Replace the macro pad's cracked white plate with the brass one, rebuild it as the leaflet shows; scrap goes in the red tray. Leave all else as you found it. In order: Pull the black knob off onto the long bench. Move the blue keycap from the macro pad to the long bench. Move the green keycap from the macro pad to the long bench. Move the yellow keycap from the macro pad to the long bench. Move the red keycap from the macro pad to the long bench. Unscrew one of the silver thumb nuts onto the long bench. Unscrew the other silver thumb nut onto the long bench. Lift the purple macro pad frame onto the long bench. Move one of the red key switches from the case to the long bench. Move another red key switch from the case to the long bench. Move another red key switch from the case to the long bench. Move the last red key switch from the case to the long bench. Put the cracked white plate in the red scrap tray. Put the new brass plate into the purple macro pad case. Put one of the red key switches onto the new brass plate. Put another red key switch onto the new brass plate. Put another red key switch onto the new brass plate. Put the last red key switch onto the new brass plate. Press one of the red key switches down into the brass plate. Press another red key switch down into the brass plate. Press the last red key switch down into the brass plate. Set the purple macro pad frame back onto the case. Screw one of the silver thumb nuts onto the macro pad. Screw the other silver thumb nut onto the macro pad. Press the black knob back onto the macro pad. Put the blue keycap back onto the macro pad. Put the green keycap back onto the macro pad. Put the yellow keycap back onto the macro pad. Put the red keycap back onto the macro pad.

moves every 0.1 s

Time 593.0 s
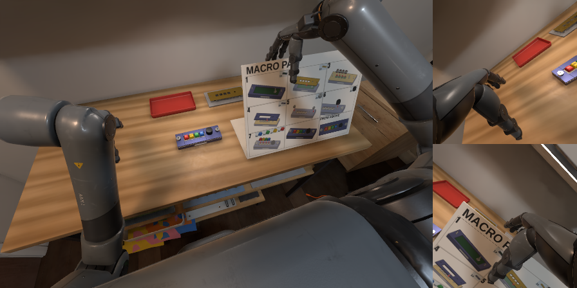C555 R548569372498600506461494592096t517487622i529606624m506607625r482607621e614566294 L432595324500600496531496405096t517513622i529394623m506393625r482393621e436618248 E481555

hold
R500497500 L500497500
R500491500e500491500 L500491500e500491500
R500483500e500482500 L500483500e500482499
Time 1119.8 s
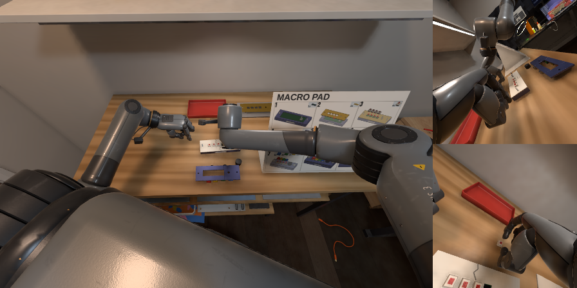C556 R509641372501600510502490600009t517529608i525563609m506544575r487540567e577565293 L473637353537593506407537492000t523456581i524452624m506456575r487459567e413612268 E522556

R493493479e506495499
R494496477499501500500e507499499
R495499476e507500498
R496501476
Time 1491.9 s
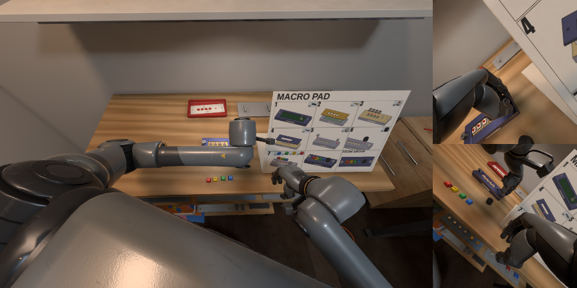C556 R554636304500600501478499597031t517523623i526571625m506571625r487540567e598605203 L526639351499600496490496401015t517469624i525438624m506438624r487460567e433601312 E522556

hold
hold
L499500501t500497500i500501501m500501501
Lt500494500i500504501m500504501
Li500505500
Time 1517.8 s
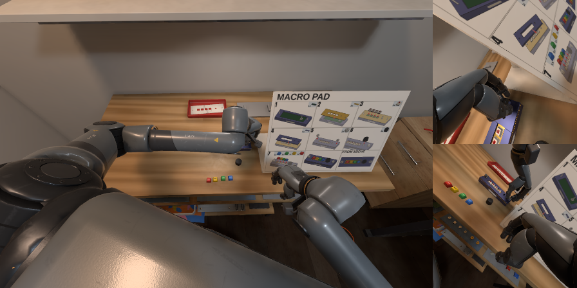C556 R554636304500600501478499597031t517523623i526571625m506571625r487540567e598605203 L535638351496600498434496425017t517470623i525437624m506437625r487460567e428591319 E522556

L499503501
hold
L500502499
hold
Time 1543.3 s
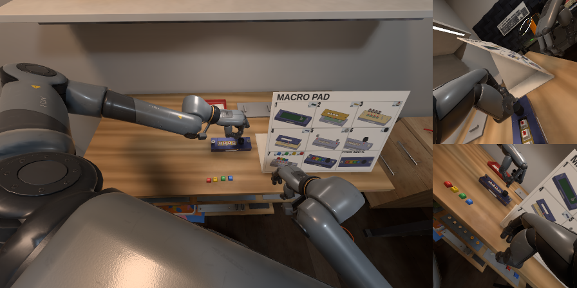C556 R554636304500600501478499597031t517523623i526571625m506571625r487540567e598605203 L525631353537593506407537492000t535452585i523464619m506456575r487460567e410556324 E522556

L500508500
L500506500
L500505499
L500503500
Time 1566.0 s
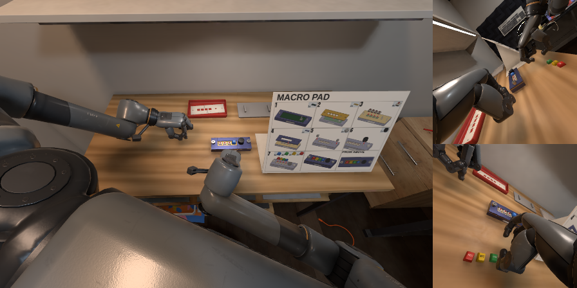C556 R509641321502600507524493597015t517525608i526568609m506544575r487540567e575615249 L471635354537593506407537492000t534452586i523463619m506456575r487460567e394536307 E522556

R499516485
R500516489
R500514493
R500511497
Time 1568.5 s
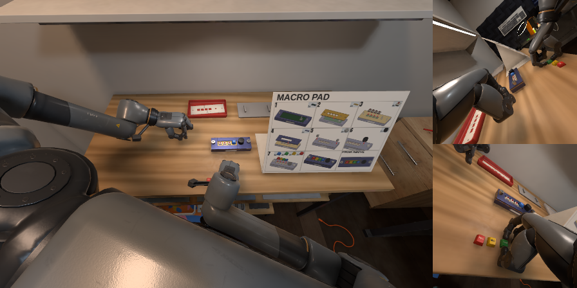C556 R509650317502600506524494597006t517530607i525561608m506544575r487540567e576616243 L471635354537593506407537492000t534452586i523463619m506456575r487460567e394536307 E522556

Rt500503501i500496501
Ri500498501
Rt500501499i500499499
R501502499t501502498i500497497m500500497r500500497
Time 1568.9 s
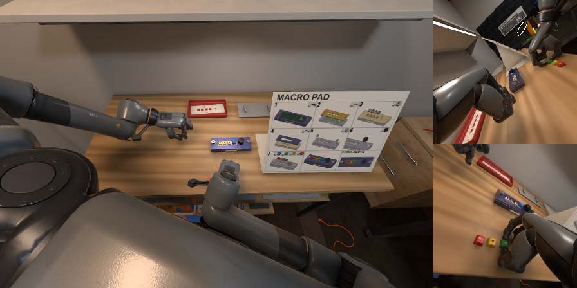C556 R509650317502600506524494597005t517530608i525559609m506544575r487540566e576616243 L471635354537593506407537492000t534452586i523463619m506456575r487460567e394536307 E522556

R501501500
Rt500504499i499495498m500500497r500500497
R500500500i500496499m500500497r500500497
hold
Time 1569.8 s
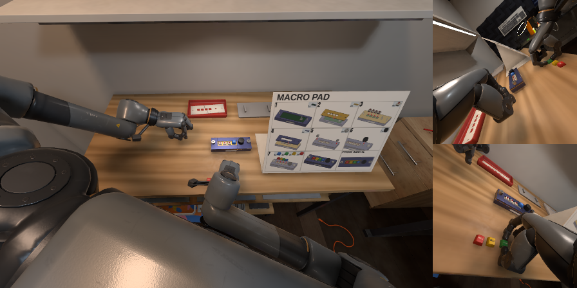C556 R509650317502600506524494597004t517530607i525559609m506544567r487541559e576616243 L471635354537593506407537492000t534452586i523463619m506456575r487460567e394536307 E522556

R500495500i500494497m500500497r500501498
R500494500
hold
Rm500501499r500501499
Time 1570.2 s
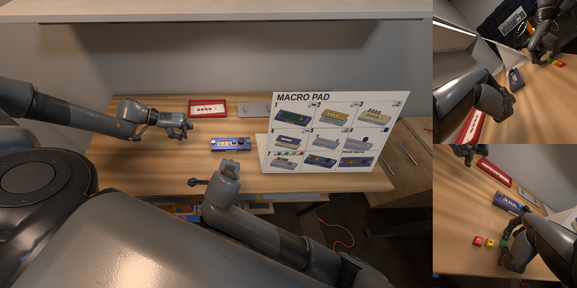C556 R509648317502600506524494597004t517531608i525559609m506544564r487542557e576616243 L471635354537593506407537492000t534452586i523463619m506456575r487460567e394536307 E522556

hold
hold
R500496501
R500490502
R499484504
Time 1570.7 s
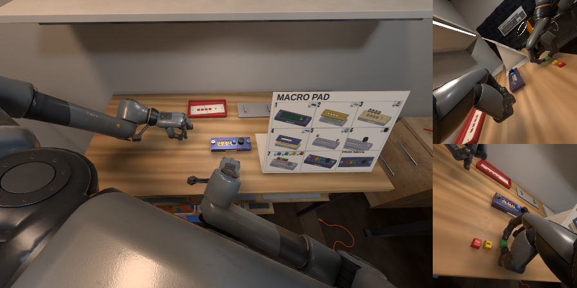C556 R509646317502600506524494597005t517531608i525559609m506545563r486542556e575616244 L471635354537593506407537492000t534452586i523463619m506456575r487460567e394536307 E522556

R499481507
R501484512
R504489517
R505493521500499500500
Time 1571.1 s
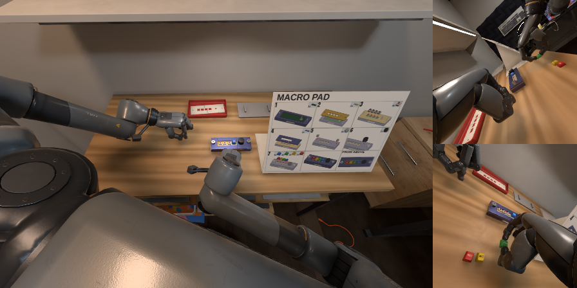C556 R510640322502600506524494597005t517531608i525559609m506545563r486542556e574616248 L471635354537593506407537492000t534452586i523463619m506456575r487460567e394536307 E522556

R505496522e501494514
R505498522500499500500
R505498522
R506499522500499500500
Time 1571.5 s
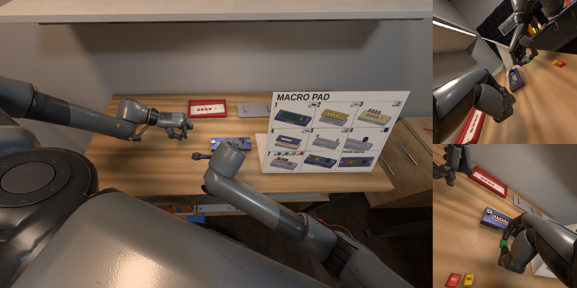C556 R512638333502600505522494597005t517531608i525559609m506545563r486542556e573613253 L471635354537593506407537492000t534452586i523463619m506456575r487460567e394536307 E522556

R506499522501499500500
R506499522501499500500
R505499522
R505499522500499500500
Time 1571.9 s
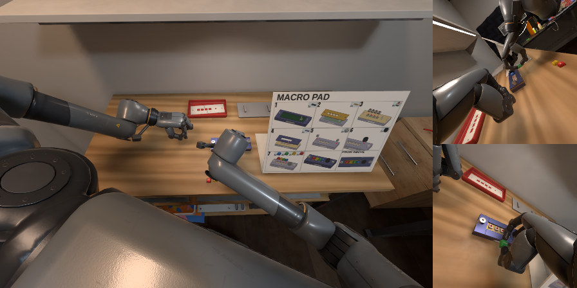C556 R514638343502600506521494598005t517531608i525559609m506545563r486542556e573611258 L471635354537593506407537492000t534452586i523463619m506456575r487460567e394536307 E522556

R504499521500498500500
R504500521e501492512
R504501521501499500500
R503505517
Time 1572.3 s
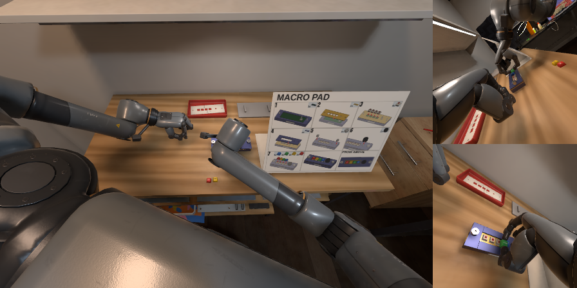C556 R516638352502600506519494598005t517531608i525559609m506545563r486542556e572608263 L471635354537593506407537492000t534452586i523463619m506456575r487460567e394536307 E522556

R501508512
R500508507
R500507502
hold
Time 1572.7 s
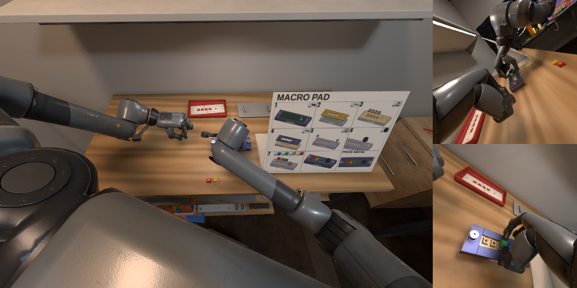C556 R516642354502600506519494598005t517531608i525559609m506545563r486542556e571607264 L471635354537593506407537492000t534452586i523463619m506456575r487460567e394536307 E522556

hold
hold
hold
R500500500500499500500
R500500500500498500500
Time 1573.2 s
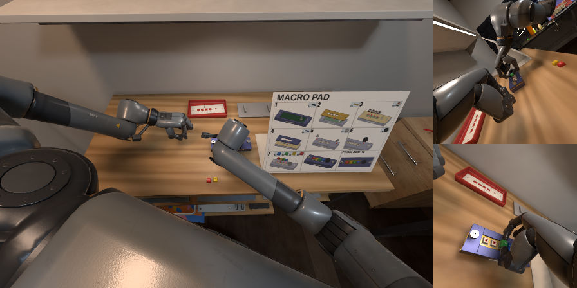C556 R516642354502600506518494598005t517531608i525559609m506545563r486542556e572608264 L471635354537593506407537492000t534452586i523463619m506456575r487460567e394536307 E522556

R500500501500498499500
hold
R500500500501499500500
R500501500
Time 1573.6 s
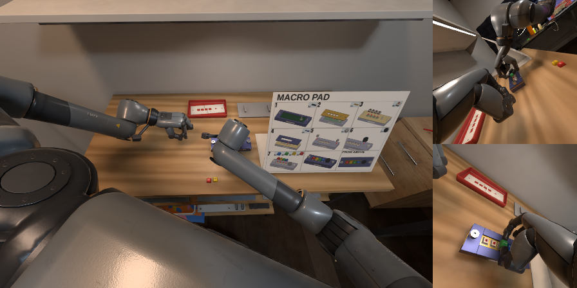C556 R516642354503600507516493598005t517531608i525559609m506545563r486542556e572607264 L471635354537593506407537492000t534452586i523463619m506456575r487460567e394536307 E522556

R500501500500500500500
R500501500
R500501500
hold
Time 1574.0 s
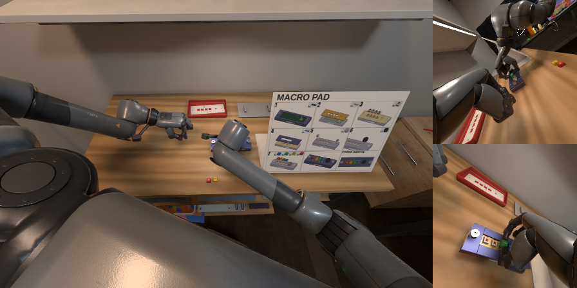C556 R516643354503600507516493598005t517531608i525559609m506545563r486542556e572607264 L471635354537593506407537492000t534452586i523463619m506456575r487460567e394536307 E522556

R500501499
R500502499
hold
R500501500
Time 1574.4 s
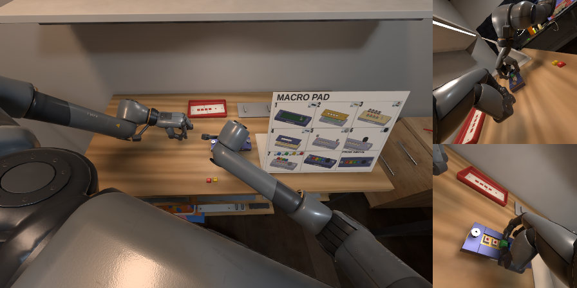C556 R516643354503600507516493598005t517531608i525559609m506545563r486542556e572608264 L471635354537593506407537492000t534452586i523463619m506456575r487460567e394536307 E522556

R500501500
hold
R501501500
hold
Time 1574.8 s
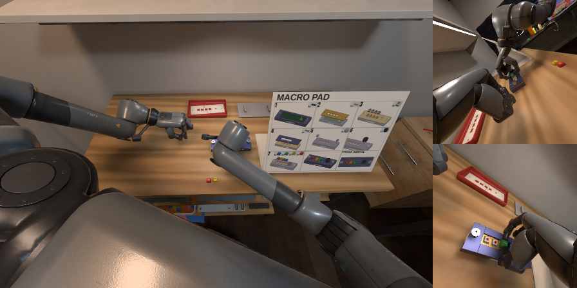C556 R516643354503600507516493598005t517530608i525559609m506545563r486542556e572608264 L471635354537593506407537492000t534452586i523463619m506456575r487460567e394536307 E522556

hold
R500501500
R500502500
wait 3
R501502500
hold
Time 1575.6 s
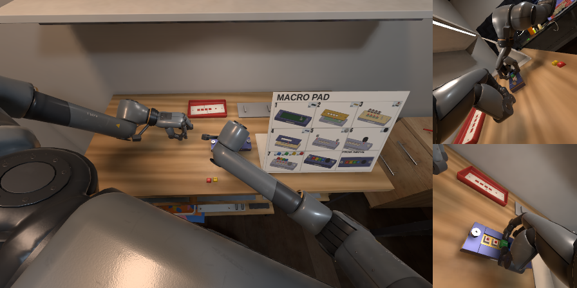C556 R516643354503600507516493598005t517530608i525558609m506545563r486542556e572608264 L471635354537593506407537492000t534452586i523463619m506456575r487460567e394536307 E522556

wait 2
R500501500
R500500500
R501499500
R501498500
R500497500
hold
R500499500t502507498i500494497
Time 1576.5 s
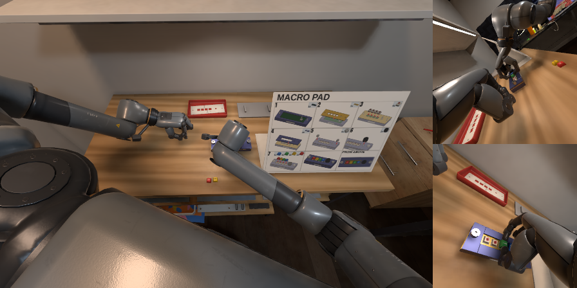C556 R516643354503600507516493598004t517531608i525558609m506545563r486542556e572608264 L471635354537593506407537492000t534452586i523463619m506456575r487460567e394536307 E522556

hold
hold
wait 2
Rt501503499i500497499
Rt500501500i500499500
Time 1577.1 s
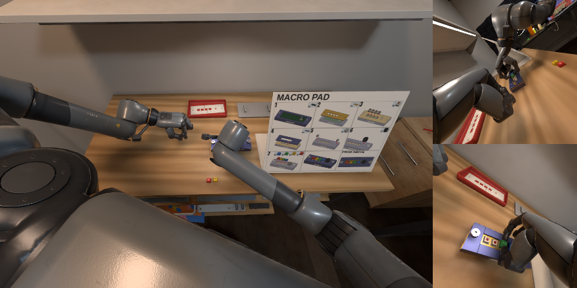C556 R516643354503600507516493598004t517531608i525558609m506545563r486542556e572608264 L471635354537593506407537492000t534452586i523463619m506456575r487460567e394536307 E522556

Rt500499500i500501500
Rt500498500i500502500
Rt500497500i500503500
Rt500497500i500504500
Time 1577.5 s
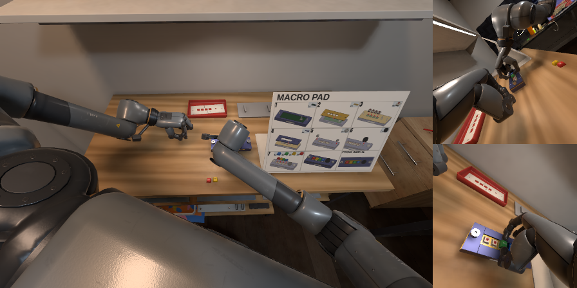C556 R516643354503600507516493598007t517529608i525560609m506545563r486542556e572608264 L471635354537593506407537492000t534452586i523463619m506456575r487460567e394536307 E522556

Rt500495500i501508500m500499504r500499504
Rt500497500m500500506r500498506
Ri500504500m500501507r500497507
Rm500500506r500499506
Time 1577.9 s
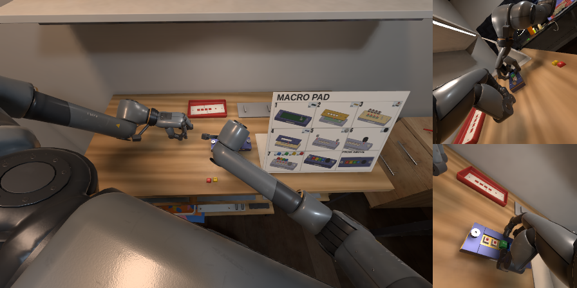C556 R516643354503600507516493598014t517525608i526567609m506544568r487541561e572608264 L471635354537593506407537492000t534452586i523463619m506456575r487460567e394536307 E522556

Rt500500499m500500505r500500504
Rm500499504r500501503
hold
Rr500500501
hold
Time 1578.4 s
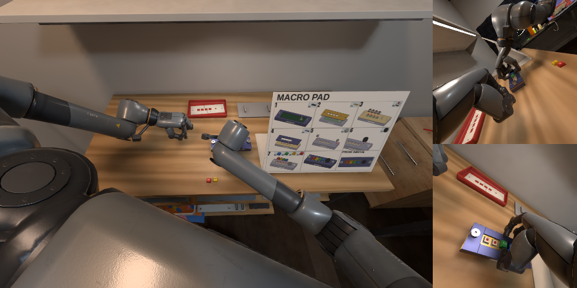C556 R516643354503600507516493598014t517525607i526567609m506544574r487540567e572608264 L471635354537593506407537492000t534452586i523463619m506456575r487460567e394536307 E522556

R500497500i500501499
R500491499
R498488495t500499501i500501500
R495490488t500499500
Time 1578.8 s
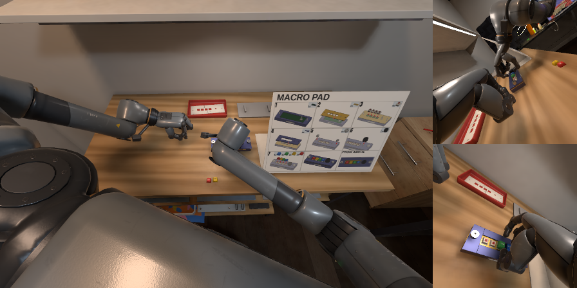C556 R515639353503600507516493598014t517525608i526568609m506544574r487540567e572608264 L471635354537593506407537492000t534452586i523463619m506456575r487460567e394536307 E522556

R493493482500501500500
R491496478
R490499476499502500500
R490501476
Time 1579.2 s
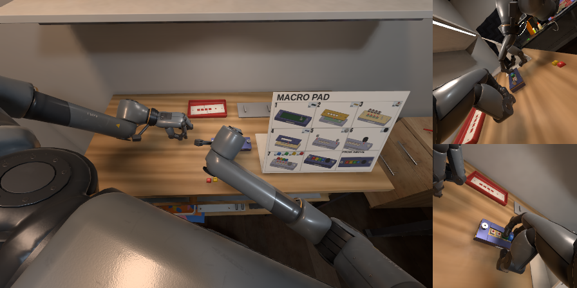C556 R512638345503600507518493598015t517525607i526568609m506544574r487540567e571610260 L471635354537593506407537492000t534452586i523463619m506456575r487460567e394536307 E522556

R490501476
R490501477500501500500e499505492
R490501478500502500500e499504493
R490501477
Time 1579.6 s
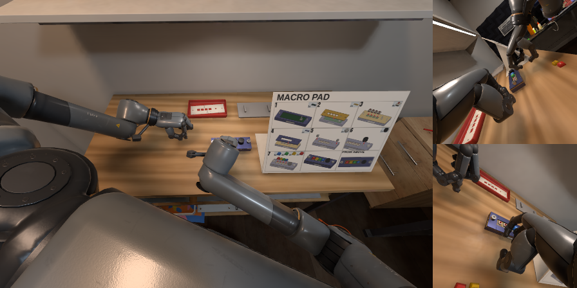C556 R507638334503600507520493598015t517525607i526568609m506544574r487540567e570613256 L471635354537593506407537492000t534452586i523463619m506456575r487460567e394536307 E522556

R490501477499501500500
R490501477499501501500
R491502477500502501500
R491503477
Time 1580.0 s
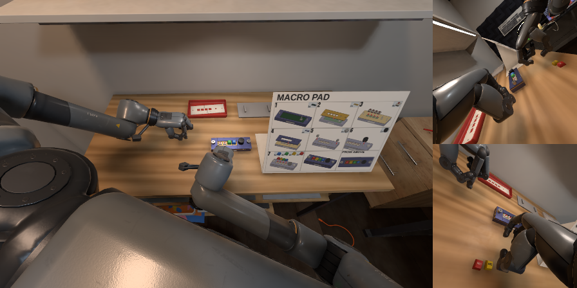C556 R503639324502600507522493597015t517525607i526568609m506544574r487540567e569615252 L471635354537593506407537492000t534452586i523463619m506456575r487460567e394536307 E522556

R493508479
R496514482
R499518486499500500500e505502492
R501517490
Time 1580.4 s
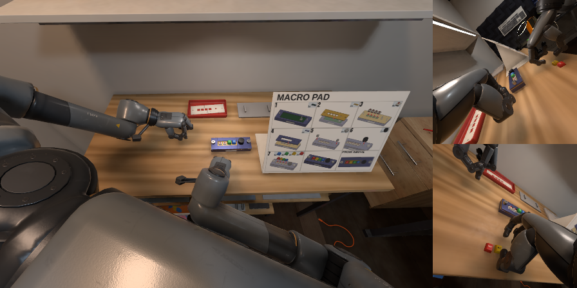C556 R502644317502600506523493597015t517525607i526568609m506544574r487540567e570617247 L471635354537593506407537492000t534452586i523463619m506456575r487460567e394536307 E522556

R501514494
R500510498
R500507500
hold
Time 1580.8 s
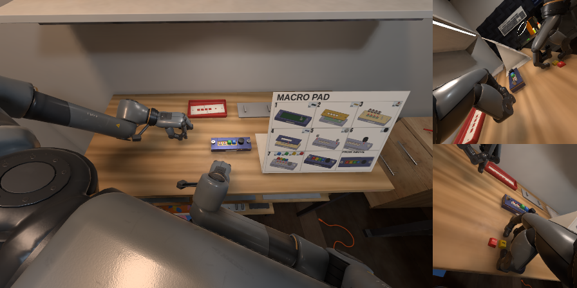C556 R502649316502600506523494597015t517525607i526568609m506544574r487540567e571617245 L471635354537593506407537492000t534452586i523463619m506456575r487460567e394536307 E522556

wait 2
R500500500
R500502500
R500503500
R500503500
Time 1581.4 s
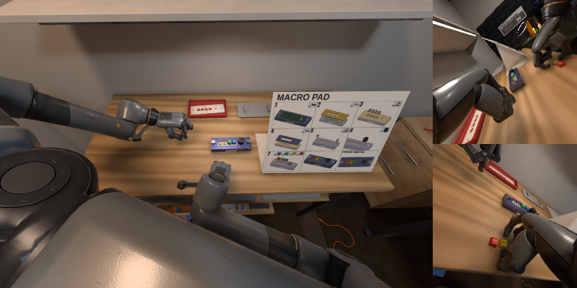C556 R502650316502600506522494597015t517525607i526568609m506544574r487540567e571617245 L471635354537593506407537492000t534452586i523463619m506456575r487460567e394536307 E522556

R500503500
hold
R500502499
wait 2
Rt500504500i499495500
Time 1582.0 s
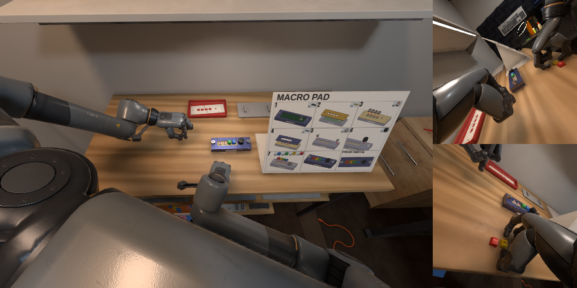C556 R502650316502600506522493597015t517525607i526568609m506544574r487540567e571617245 L471635354537593506407537492000t534452586i523463619m506456575r487460567e394536307 E522556

hold
hold
Rt500503501i499496501
R501501500i499496501
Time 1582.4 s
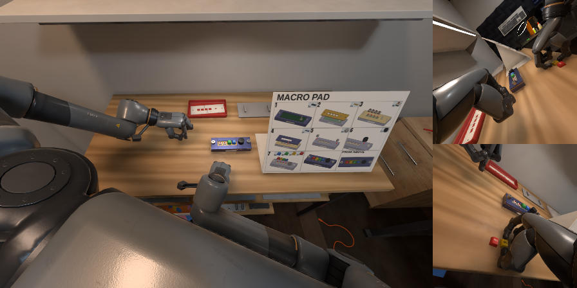C556 R502650316502600506522494597008t517529607i525562609m506544574r487540567e571617245 L471635354537593506407537492000t534452586i523463619m506456575r487460567e394536307 E522556

Ri499496500
Rt500502500i499495500
R500501500t500503500i499495500
Rt500499500i500499500
